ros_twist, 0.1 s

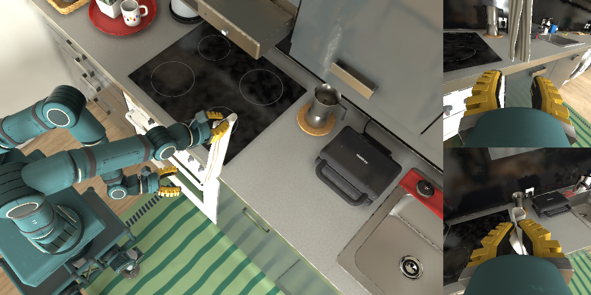R 580 -345 1283, 92 -20 -34, -21 -98 1, 1. L 445 -275 964, 81 -57 -14, -58 -82 -4, 48. Camera 170 -710 2226, 34 30 -89, 71 -71 3

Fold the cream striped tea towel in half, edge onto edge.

right_twist: {linear: {x: 0.001, y: 0.001, z: 0.000}, angular: {x: 0.00, y: 0.00, z: 0.00}}
right_gripper: {position: 0.001}
left_twist: {linear: {x: 0.108, y: -0.034, z: -0.024}, angular: {x: 0.09, y: -0.07, z: -0.39}}
left_gripper: {position: 0.021}
